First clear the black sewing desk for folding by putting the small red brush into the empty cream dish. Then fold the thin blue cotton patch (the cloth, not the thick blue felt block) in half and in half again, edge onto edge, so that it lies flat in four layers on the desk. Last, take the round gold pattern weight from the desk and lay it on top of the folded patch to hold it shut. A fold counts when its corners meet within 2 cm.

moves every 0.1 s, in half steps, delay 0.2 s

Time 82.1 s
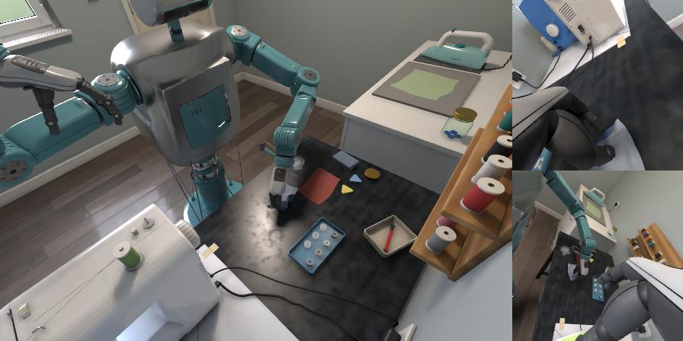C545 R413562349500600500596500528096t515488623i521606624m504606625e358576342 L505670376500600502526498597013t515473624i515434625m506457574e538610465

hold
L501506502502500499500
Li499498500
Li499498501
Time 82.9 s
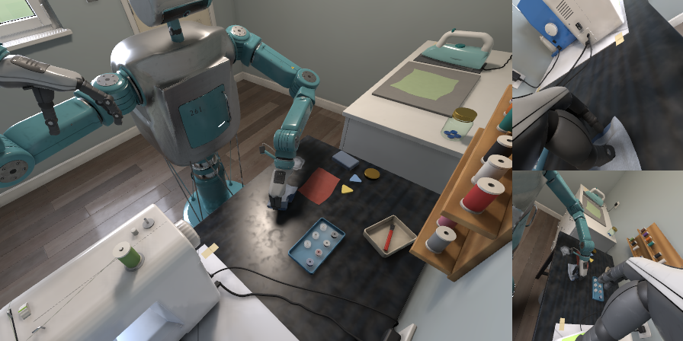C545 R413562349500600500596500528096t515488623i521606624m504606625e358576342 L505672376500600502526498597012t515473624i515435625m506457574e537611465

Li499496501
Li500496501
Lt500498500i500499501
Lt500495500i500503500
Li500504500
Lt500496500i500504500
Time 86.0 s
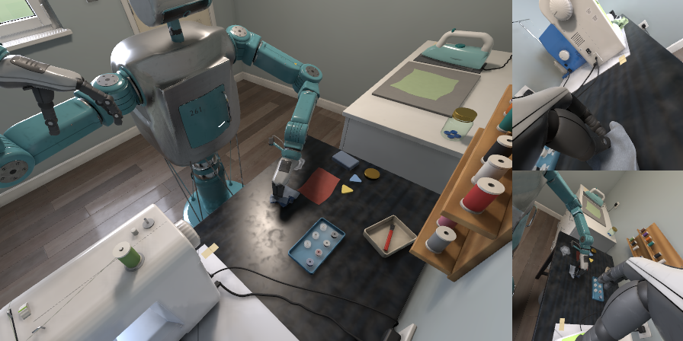C545 R413562349500600500596500528096t515488623i521606624m504606625e358576342 L507665380489598483536520591000t515460624i517446625m506455563e542611476

L508494509489506506500e505498519
hold
hold
hold
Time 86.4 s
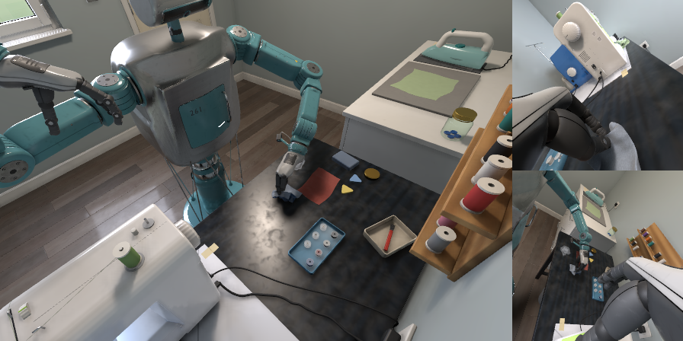C545 R413562349500600500596500528096t515488623i521606624m504606625e358577342 L509663383482594472540533586000t515460624i517446625m506455563e544611484

L502496506493504504500
L506492511484508506500
L511492517479508509500
L512492521479506512500
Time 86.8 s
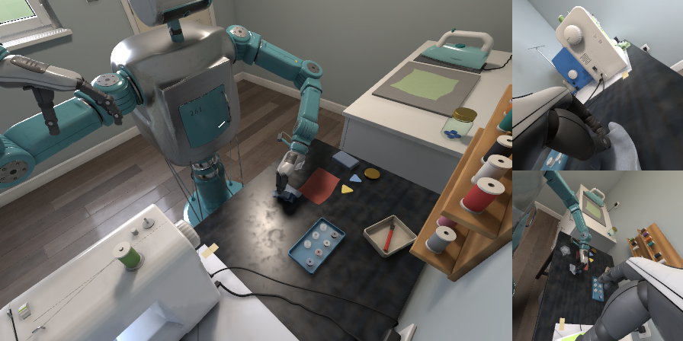C545 R413562349500600500596500528096t515488623i521606624m504606625e358577342 L510662383480593469541536584000t515460624i517446625m506455563e544612485

L514496523482502510500
L514500520485500507500
L509502511491500505500
hold
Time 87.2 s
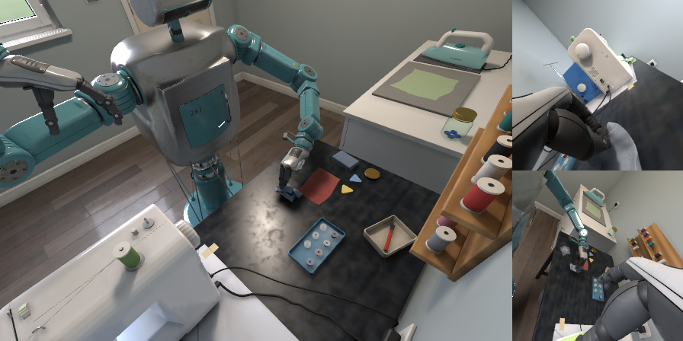C545 R413562349500600500596500528096t515488623i521606624m504606625e358577342 L512661387473587459541549577000t515460624i517446625m506455563e541618494

hold
hold
hold
hold
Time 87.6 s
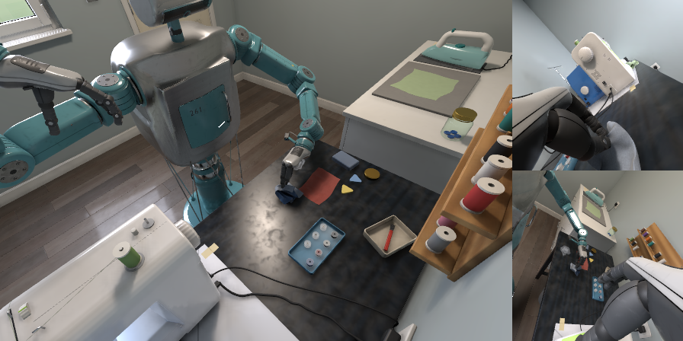C545 R413562349500600500596500528096t515488623i521606624m504606625e358577342 L513661388471585455540553575000t515460624i517446625m506455563e539621496

hold
hold
L492500491508502494500
L486502480517506489500
L483506470523508484500
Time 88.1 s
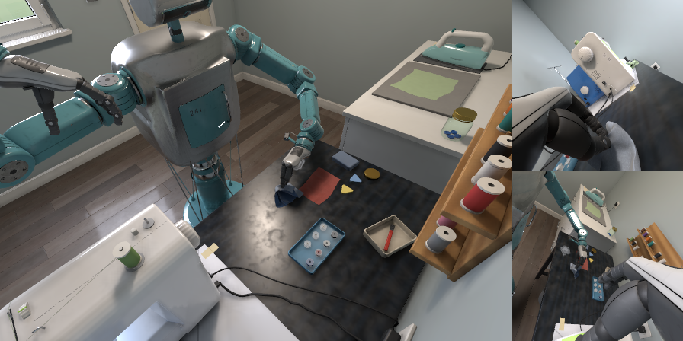C545 R413562349500600500596500528096t515488623i521606624m504606625e358577342 L512661388472585456540552575000t515460624i517446625m506455563e539621496

L480510467527508480500
L478512464531508477500e511446413
L479514465531508477500
L480518467529508476500
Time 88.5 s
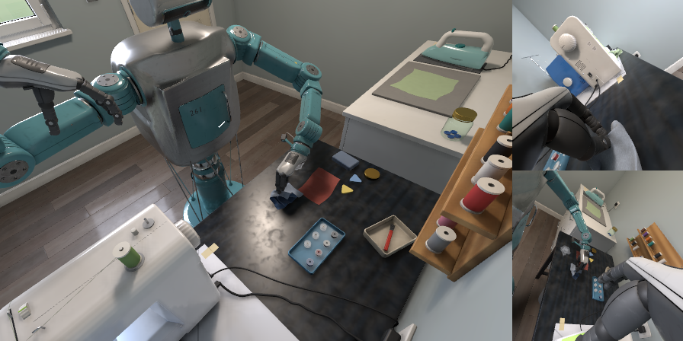C545 R413562349500600500596500528096t515488623i521606624m504606625e358577342 L509663382481594473550533580000t515460624i517446625m506455563e543613484

L479518468528508477500
L483516473518506485500t501493498
L485516479509502492500
L487516485
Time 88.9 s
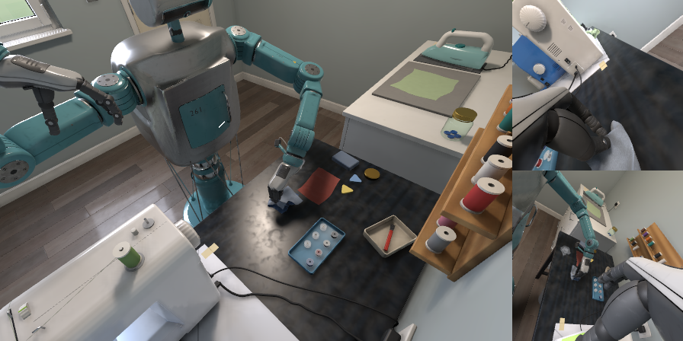C545 R413562349500600500596500528096t515488623i521606624m504606625e359577342 L505667376496600494558507581000t515460624i517446625m506455563e541605466

L487514487i501507497
L491510492
hold
Lt501493498
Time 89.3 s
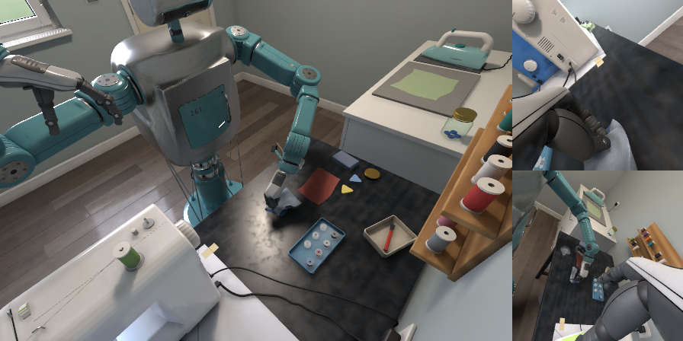C545 R413562349500600500596500528096t515488623i521606624m504606625e359577342 L503670373498600497558504581000t515460624i517446625m506455563e537606460

hold
L503498500
L504490502503494497500
L507482502505488496500
L507482502506478498500
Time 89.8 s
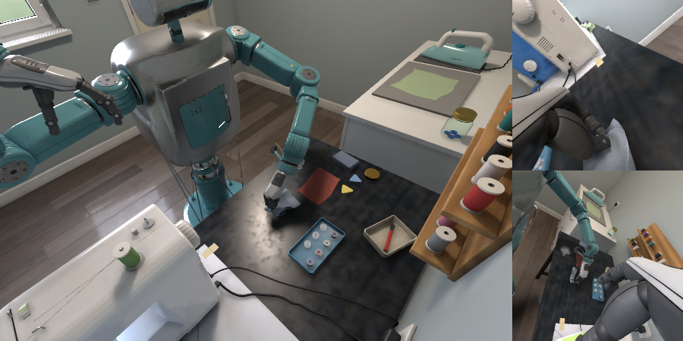C545 R413562349500600500596500528096t515488623i521606624m504606625e359577342 L502670372498600497558504581000t515459624i517446625m506455563e537606459

L508488501504470499500
L508494501502466499500e509484505
L508498501500464500500
L507502499500466500500
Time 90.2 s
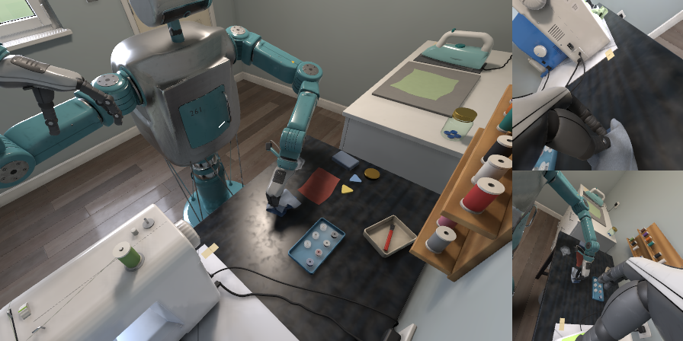C545 R413562349500600500596500528096t515488623i521606624m504606625e359577342 L504667373500600500543500590000t515459624i517446625m506455563e539602460

L504508499500472500500
L500514497500484500500
L497516497500494500500
L497512497
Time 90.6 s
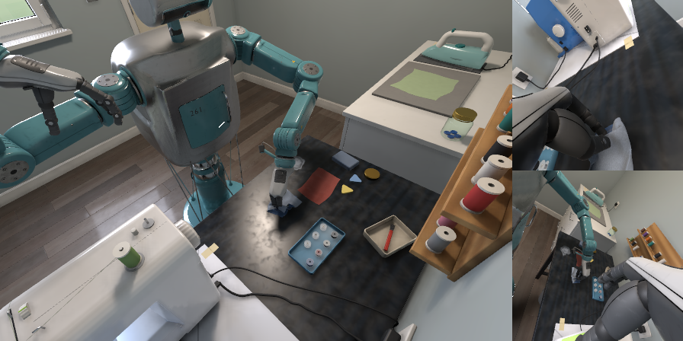C545 R413562349500600500596500528096t515488623i521606624m504606625e359577342 L506668373500600500522500598000t515459624i517446625m506455563e539602461

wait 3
Lt501495498i501506498m500500501
Lt500502499i499499499m500502503
Lt500510500i498492500m500502508
Lt500512501i498489501m500501509
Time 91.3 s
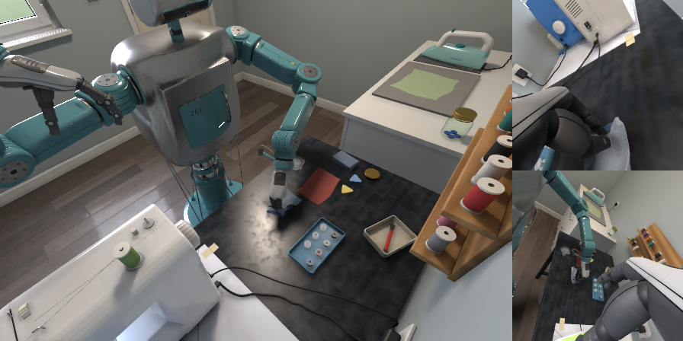C545 R413562349500600500596500528096t515488623i521606624m504606625e359577342 L505670372500600500521500598000t515459624i517446625m506455563e538604461

hold
Lm500499503
Lm500500502
hold
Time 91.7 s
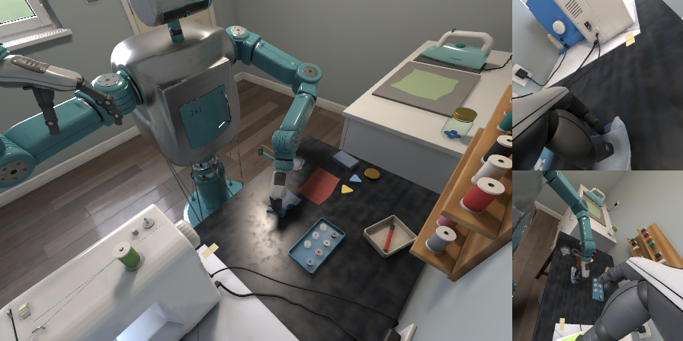C545 R413562349500600500596500528096t515488623i521606624m504606625e359577342 L505670372500600500521500598008t515470624i515436625m507457572e538604461

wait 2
L500494500
L500482500
L500470500500508500500
L498464501500520500500
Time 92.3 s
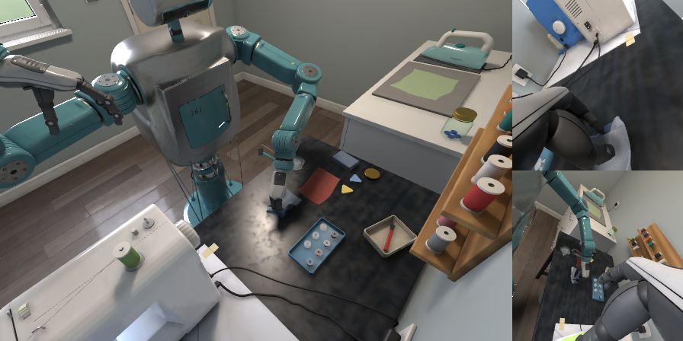C545 R413562349500600500596500528096t515488623i521606624m504606625e359577342 L505670372500600500521500598011t515472624i515435626m507457574e538604461

L496462501500526500500
L490464503500528500500
L485470507500528500500
L479478509500526500500
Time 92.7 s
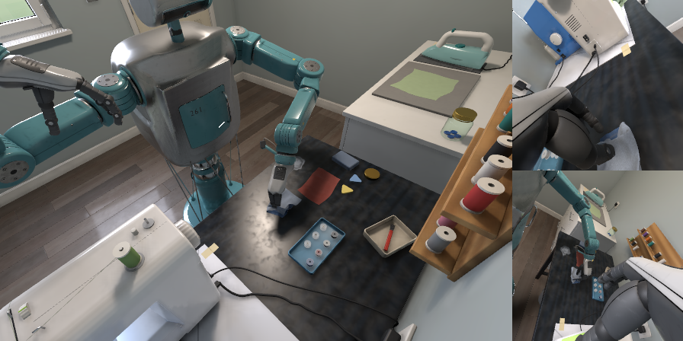C545 R413562349500600500596500528096t515488623i521606624m504606625e359577342 L505663373500600500530500596011t515472624i515435626m507457574e540599461

L479484507500522500500e501486494
L484490506501516502500
L490494503501510502500
hold
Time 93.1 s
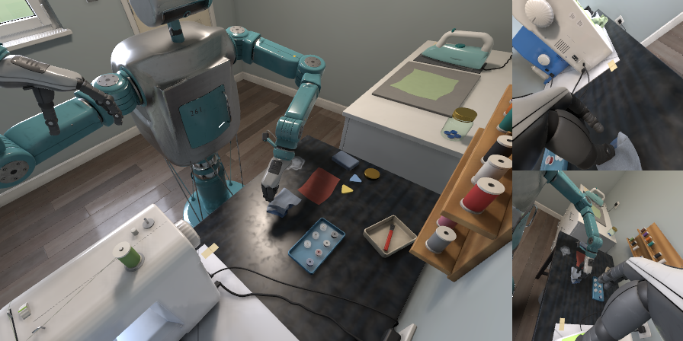C545 R413562349500600500596500528096t515488623i521606624m504606625e359577342 L501657374500600499549500587011t515472624i515435626m507457574e541596460

hold
hold
L512510508500504500500
L527520517500508500500
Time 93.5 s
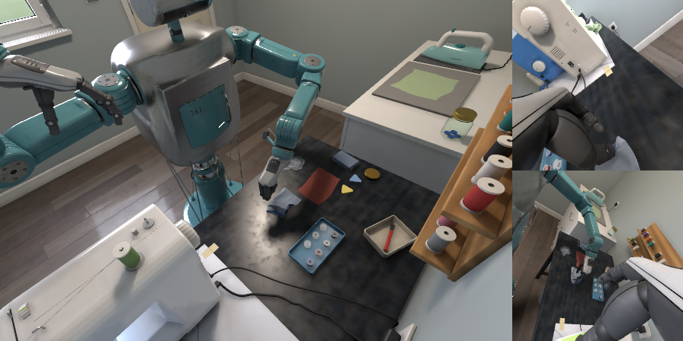C545 R413562349500600500596500528096t515488623i521606624m504606625e359577342 L500656374500600500553500585011t515472624i515435626m507457574e541596459

L541530521500510500500
L543534521500512500500
L539534522500512500500
L531530519500510500500
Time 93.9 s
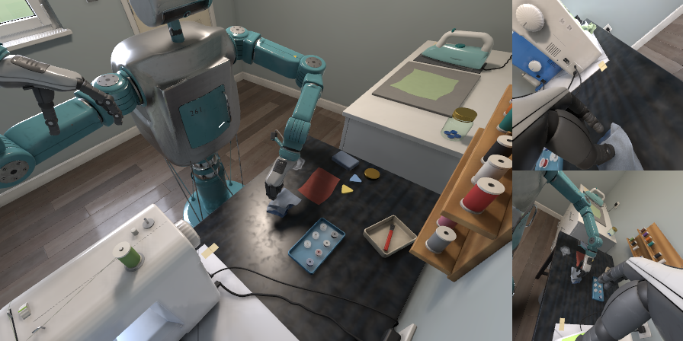C545 R413562349500600500596500528096t515488623i521606624m504606625e359577342 L506661378500600500558500581011t515472624i515435626m507457574e542598463

L520526512
L508522506
L501522504
L498520504
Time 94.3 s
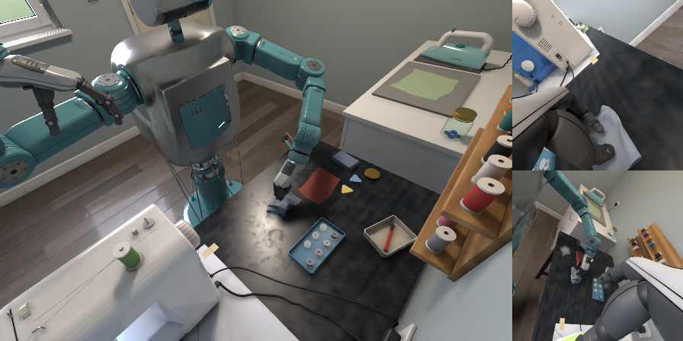C545 R413562349500600500596500528096t515488623i521606624m504606625e359577342 L511667381500600500563500578011t515472624i515435626m507457574e542602466

L494514505
L491510508
L489504509
L488500510
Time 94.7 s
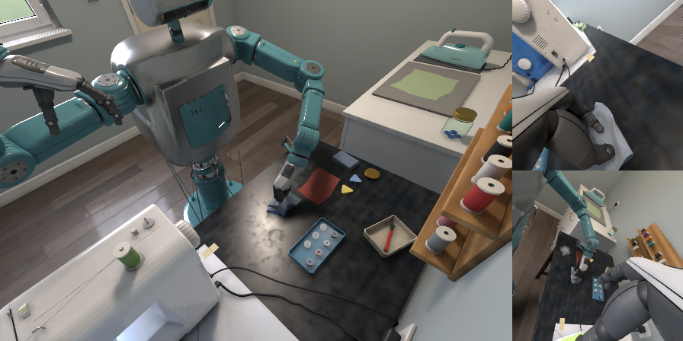C545 R413562349500600500596500528096t515488623i521606624m504606625e359577342 L511670382500600500562500578011t515472624i515435626m507457574e542604467

L489500509
L489500509e504492502
L489500509
L489500509
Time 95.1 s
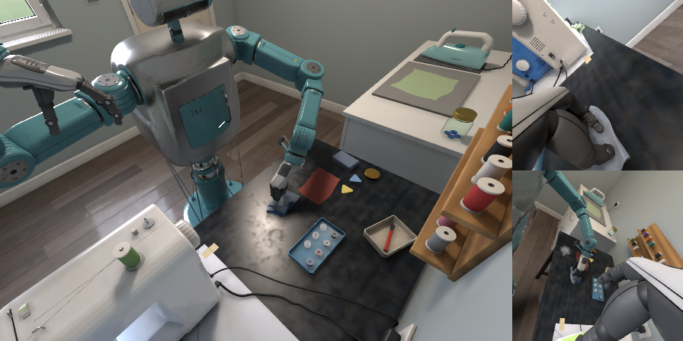C545 R413562349500600500596500528096t515488623i521606624m504606625e359577342 L508671384500600500562500578011t515472624i515435626m507457574e542604468

L494500505
L497500503
hold
hold
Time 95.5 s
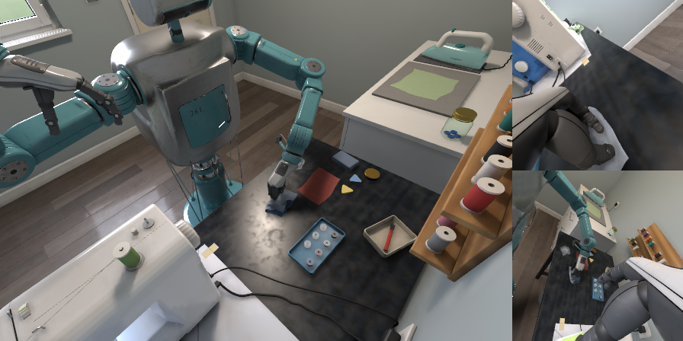C545 R413562349500600500596500528096t515488623i521606624m504606625e359577342 L507671386500600500562500578011t515472624i515435626m507457574e543603469

L494500502
L490500503
L488498505
L488494505
L491480502
